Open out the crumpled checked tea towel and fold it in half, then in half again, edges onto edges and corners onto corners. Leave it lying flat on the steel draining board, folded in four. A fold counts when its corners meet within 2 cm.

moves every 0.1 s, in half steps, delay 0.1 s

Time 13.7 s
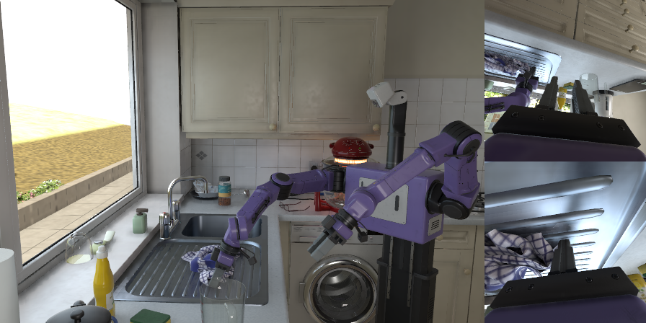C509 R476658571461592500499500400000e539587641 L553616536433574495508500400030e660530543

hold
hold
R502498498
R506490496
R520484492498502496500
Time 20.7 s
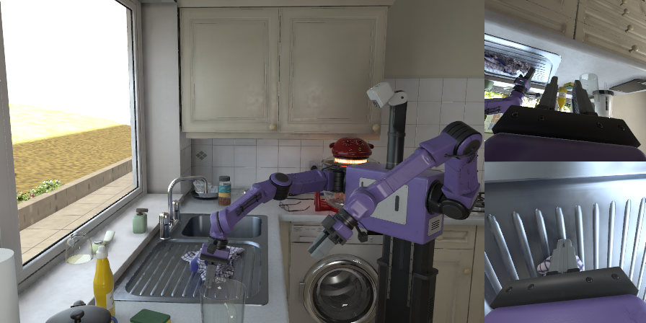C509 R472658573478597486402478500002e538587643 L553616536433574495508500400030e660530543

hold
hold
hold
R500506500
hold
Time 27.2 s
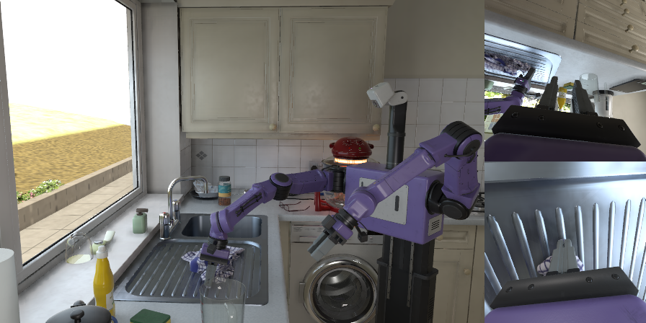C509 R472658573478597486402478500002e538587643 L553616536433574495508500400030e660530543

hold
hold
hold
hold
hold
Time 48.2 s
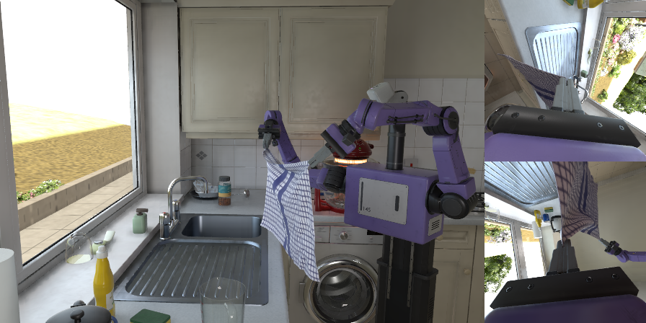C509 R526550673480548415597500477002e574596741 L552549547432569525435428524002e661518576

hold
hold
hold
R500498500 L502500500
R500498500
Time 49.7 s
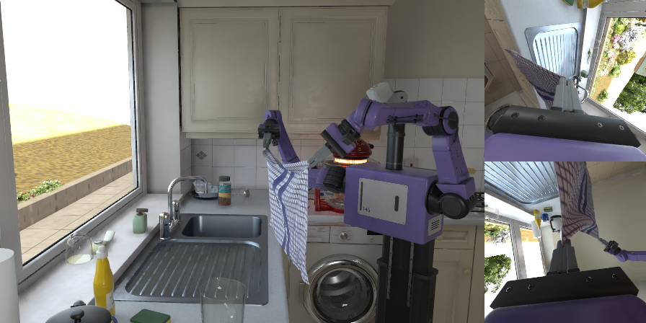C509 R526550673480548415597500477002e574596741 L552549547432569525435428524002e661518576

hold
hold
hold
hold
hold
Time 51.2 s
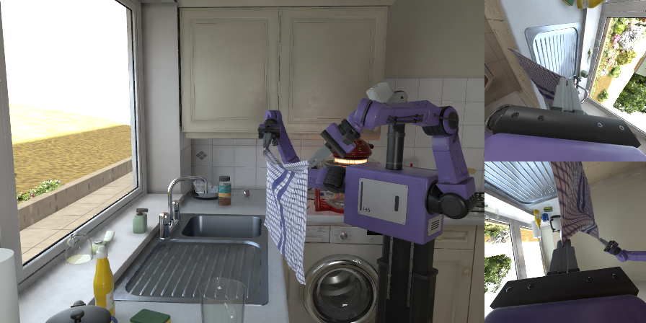C509 R526550673480548415597500477002e574596741 L552549547432569525435428524002e661518576

hold
hold
hold
hold
hold
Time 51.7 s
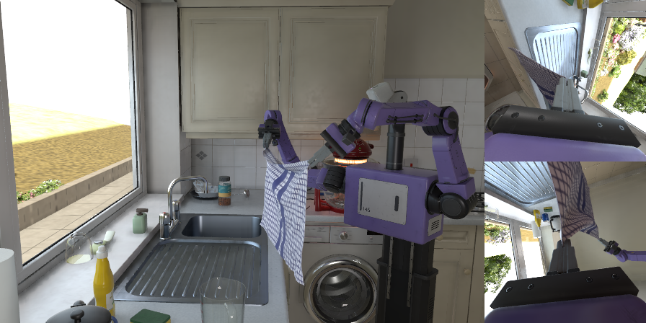C509 R526550673480548415597500477002e574596741 L552549547432569525435428524002e661518576

hold
hold
hold
hold
hold
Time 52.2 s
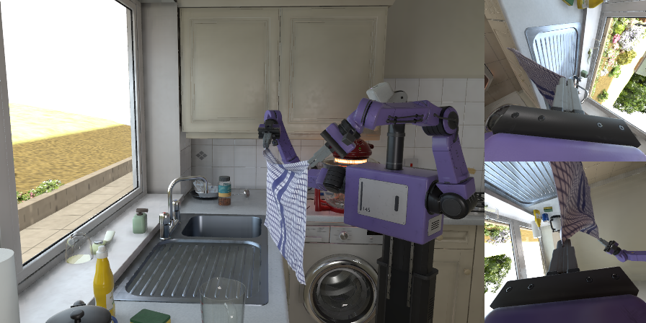C509 R526550673480548415597500477002e574596741 L552549547432569525435428524002e661518576

hold
hold
hold
hold
hold
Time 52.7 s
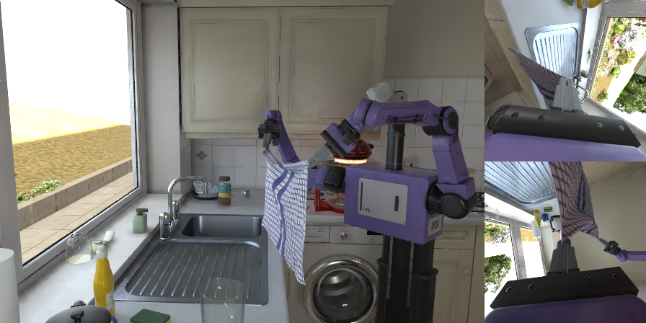C509 R526550673480548415597500477002e574596741 L552549547432569525435428524002e661518576

R510514504502498502500 L486508490
R518528510502498504500 L470518480500498502500
R518542512504496506500 L456530474502496504500
R506552508508494508500 L448538474502496506500
R486560502512492510500 L444548478502494508500
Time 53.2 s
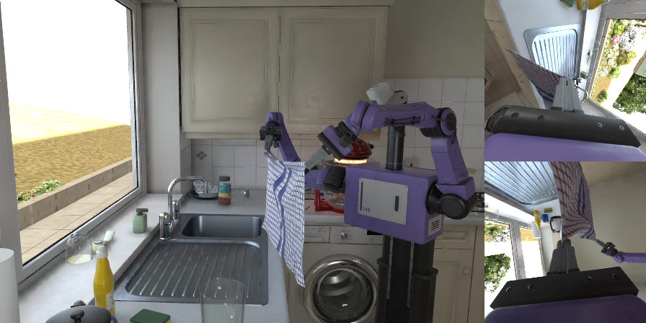C509 R528553675480548415598502478002e577598742 L548551544432569525435428523002e658519574

R464566498514490514500 L438560482502494510500
R446570494516488516500 L432566487502492512500
R436572495518486520500 L428570489502492514500
R430574493520484522500 L424572489504492514500
R426574493522482524500 L422572487504492516500e456538462
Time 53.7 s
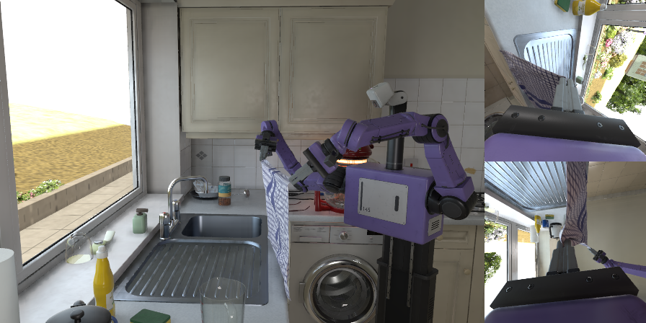C509 R521566674481554418598512486002e579602741 L536562541427564523439423519002e649524570

R424576491524482524500 L420572487504492516500e454542460
R424574491524482524500 L420572487504492518500e454548458
R424574491524484526500 L420572487502492518500e450554460
R424574493522482526500 L420572487502492518500
R424576493522480526500 L422572487502492518500
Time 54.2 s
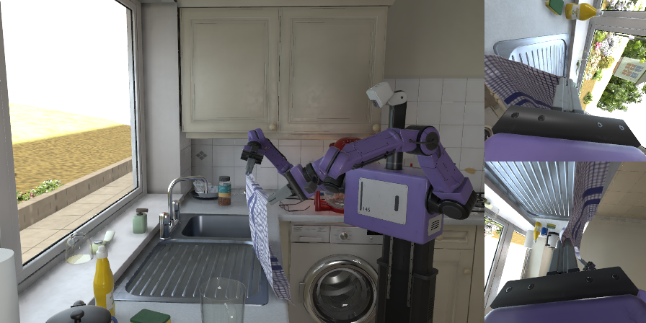C509 R505582672482564425595530503002e573602739 L518578539419555522447416514002e637536561

R424576493520478524500 L422572487504492518500
R424578493520474522500 L424574487504492518500
R424578493520472522500 L424574487504494518500
R424578495520472522500 L424576487502494518500
R424578495520472522500 L424576487502494518500
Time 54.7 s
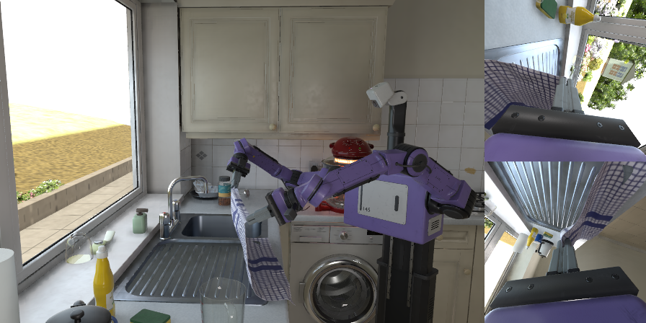C509 R491596671485570430588541522002e567599737 L504591537413546520455411510002e628549556

R428574495518472520500 L428572487502492516500
R432570495518474520500 L432568487502492516500
R448554496514480516500 L448552490502494514500
R468534500 L468530496
hold
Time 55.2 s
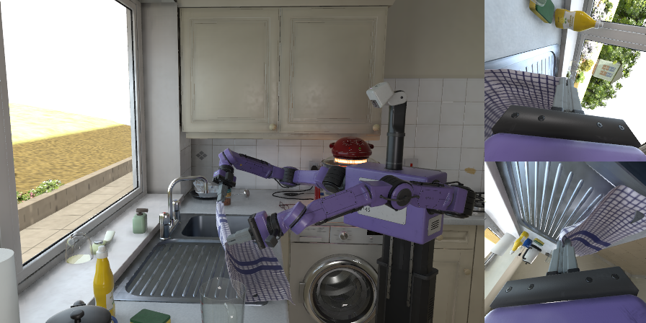C509 R478611669488576436576548543002e559594732 L490606535409537518464407507002e618575555

R496502504
hold
hold
hold
hold
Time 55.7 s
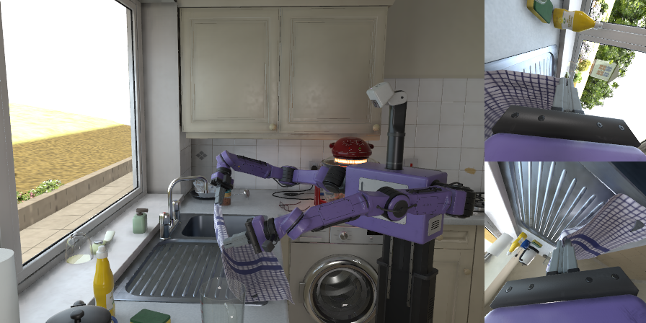C509 R476613669488577437574549546002e558593732 L488607536408534517466406506002e617581556

hold
hold
R502500502502498500500 L504500498
R504514508502492504500 L508514504500500500500
R508530516502482508500 L514528514500502500500
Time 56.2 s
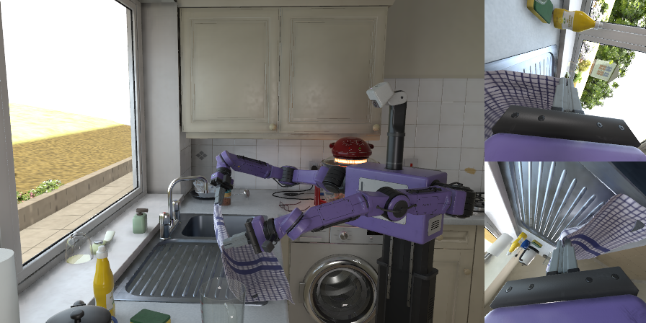C509 R476613669488577437574549546002e558593732 L488608536408534517466406506002e617580555

R512542524502476512500 L518540524
R512546528502474514500 L522544532500504500500
R512548530502472514500 L524546534e520472468
R514548528502472514500 L526548534500504500500
R524542524502470514500 L532542528500504502500
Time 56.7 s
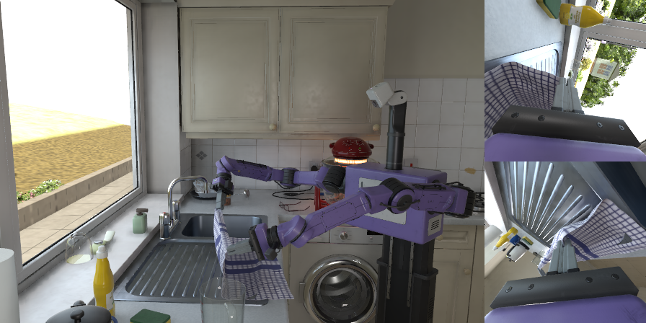C509 R478620673492577437563553556002e560596733 L491615540408534519466406507002e620574552

R536536520500468516500 L542536524500506502500
R552530516498466516500 L556530518500506504500
R564528511496464518500 L568528515500506506500
R570528509496462518500 L576530513502508506500
R572530509498462520500 L580532513502508508500
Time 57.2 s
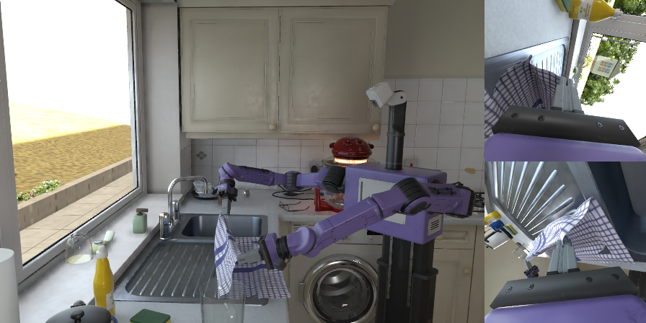C509 R485628677498576435543559568002e566601735 L500624544408533521468406507002e627572540

R574532509498462520500 L580534513502508508500
R574534509498464520500 L580536511502508508500
R572536509498466520500e536528508 L578536509502508508500e583578435
R570538509498468518500e556548504 L576542509502508508500e578578449
R566542507498472516500e556548502 L572548509502508508500e572576461
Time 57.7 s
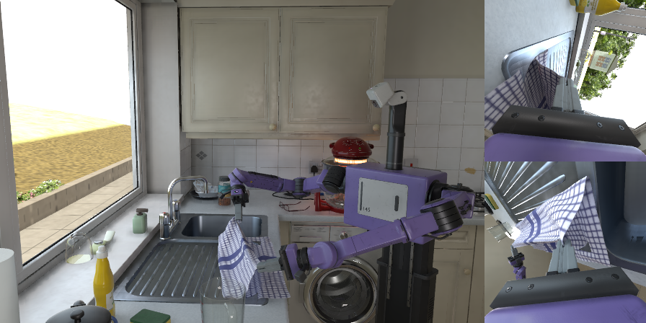C509 R500635679503575434516565575002e577610738 L515631546408529526472404508002e643584523

R564544507498476516500 L568552507e562568472
R560546508498478514500 L564554507500506506500e562558478
R556544510498478512500 L560552508
R542532506498484508500 L544538506500504504500
R524518504
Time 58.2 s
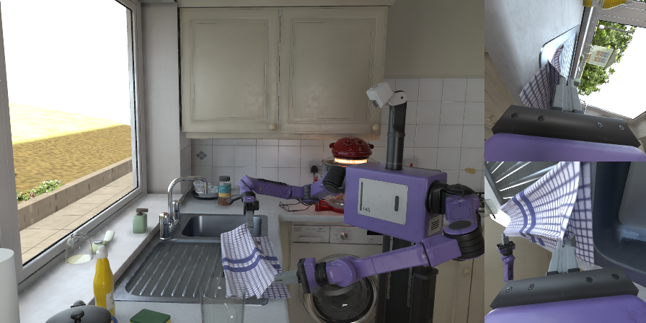C509 R512643680507575434496566575002e588619738 L529641548408525530476403508002e656598516

R510506502500496502500
hold
hold
R500500500
hold
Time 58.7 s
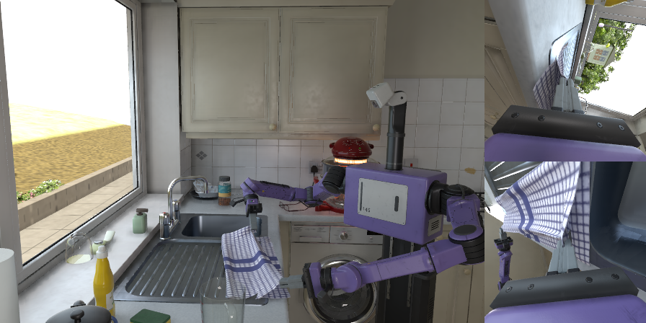C509 R515645681508575434492566574002e591620738 L532644548408524531477403508002e659599516

hold
hold
R498502500
hold
hold
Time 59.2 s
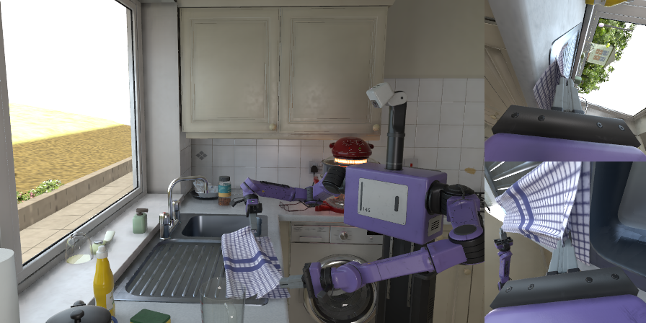C509 R515646681508575434492566574002e591620738 L532644548408524531477403508002e659599516

hold
R486486500500504500500 L480488498
R472472500500508498500 L458476496500498498500
R460462500500512496500 L438466496500498496500
R456460502500514494500 L430464497
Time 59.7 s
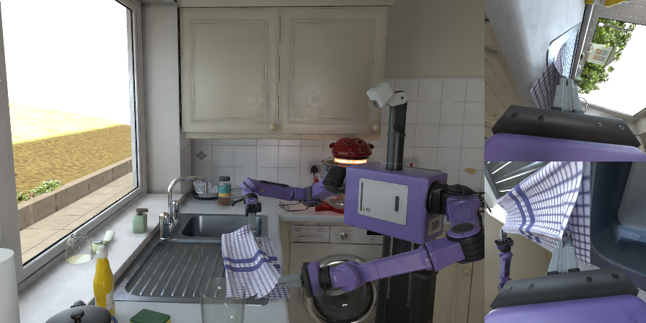C509 R513644681507575434493566574002e589619738 L529643548408524531477403508002e656597516

R456458502500514494500 L428462497498496496500
R456454502502516494500 L432458495498496496500
R460452500502516494500 L436454495498496496500
R462450498500516492500 L440448494498496496500
R464450498500516490500 L442444494498496496500
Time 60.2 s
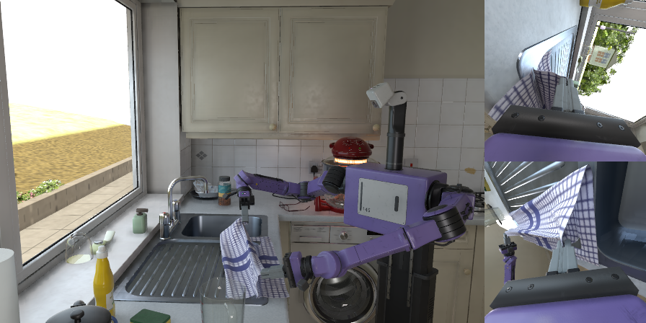C509 R504636681504575434504566575002e582613739 L516635547408527529474404508002e642585523

R462450498500516490500 L444442494498494496500
R464448498500516490500 L444442494498494496500
R466452498500514490500 L448444494
R476464498500512494500 L462456494
L478474496500498498500
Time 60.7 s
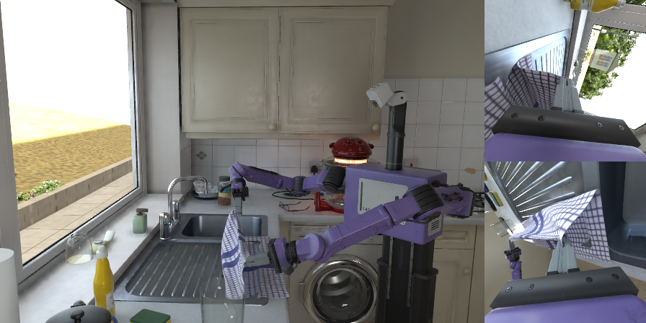C509 R497626681502575434516565574002e574607738 L504624547408530526471405508002e631573535

hold
hold
hold
R500498500500500498500 L500500500
hold
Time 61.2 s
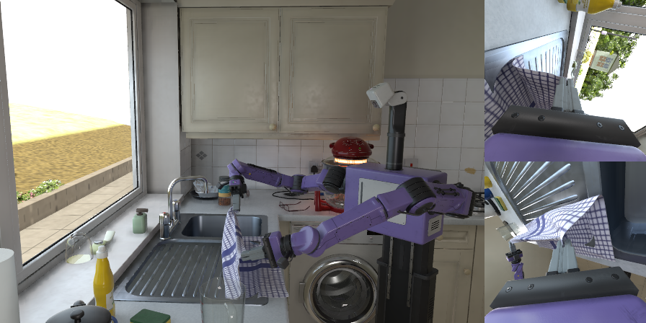C509 R495623681501575434519565573002e573605738 L501621546408531525470405508002e629571539

hold
hold
hold
R490498500 L488492500
R478496500 L472484500
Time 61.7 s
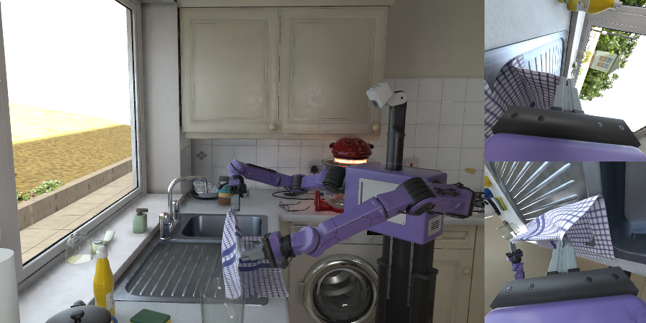C509 R495623681501575433520565573002e573605738 L501621546408531525470405508002e629571539

R468496500 L460478500
R464494500 L454476500
R466492500 L456474500498498500500
R470486500 L462472498
R472482498 L466470498500496502500
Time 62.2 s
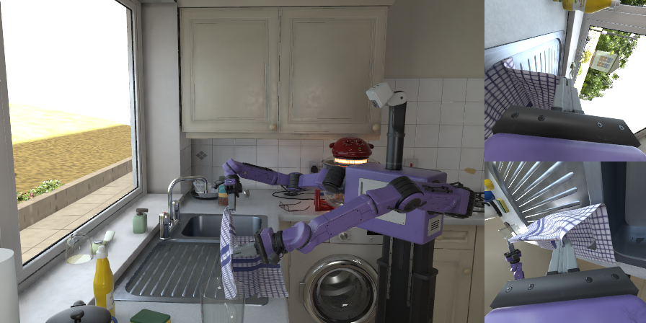C509 R490622681502575433520565573002e568602736 L494618547409531526470405508002e622572547

R474480498 L470470498500496502500
R482484498 L478476498
hold
hold
hold
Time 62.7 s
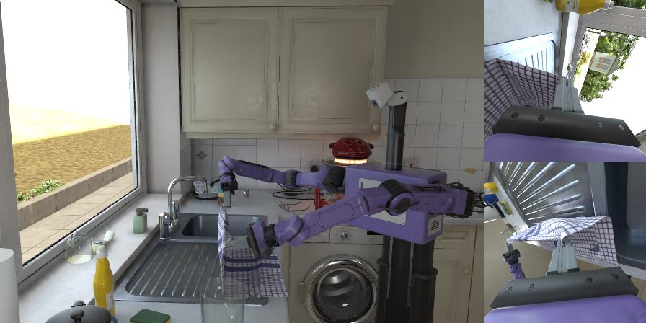C509 R485619681502575433520565573002e564599735 L489613546408531524470405508002e619576554

hold
hold
hold
L500500500
L500500500
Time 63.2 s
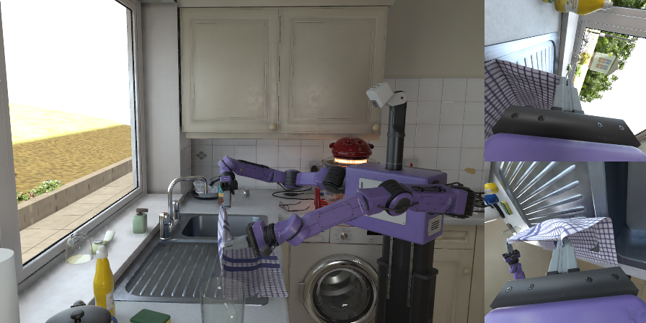C509 R485619681501575433520565573002e564599735 L489613546408531524470405508002e618576554

hold
hold
R500500500
hold
hold
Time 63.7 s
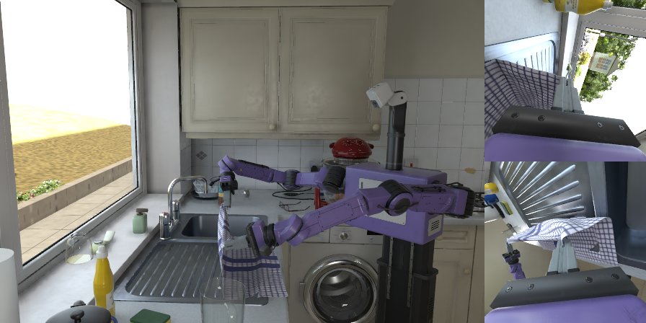C509 R485619681501575433520565573002e564599735 L489613546408531524470405508002e618576554

R522500506500498502500 L522504500
R544502510500496504500 L542506504500502500500
R562508514500494506500 L562510510500504500500e551444428
R570512511500492506500 L572512513500506502500e559458420
R570518509500492506500 L574518515502508504500e561478418
